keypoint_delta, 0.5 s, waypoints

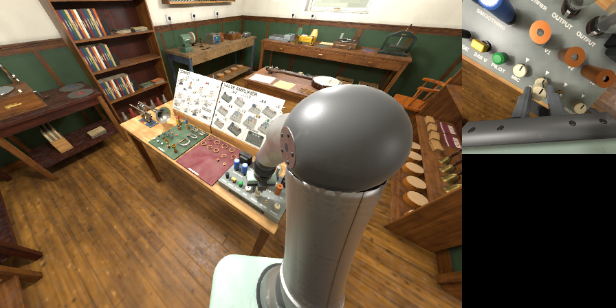R 118 600 363, -1 100 8, 100 1 2, 25. Head 5 46. Camera 718, 0 72 70, 100 0 0

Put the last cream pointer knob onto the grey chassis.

R543521472510500498495499497 E499500
